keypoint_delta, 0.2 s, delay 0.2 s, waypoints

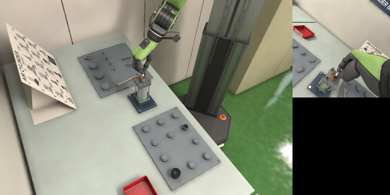R 8 679 715, 0 100 0, -81 0 -58, 0, tips 16 43 123, 24 56 125, 6 52 124, -10 43 57. Base. Camera 881, 2 77 64, 100 -3 0

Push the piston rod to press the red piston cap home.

R500504500500500500500500499t500499500i499500500m500503502r500498505 B500500501
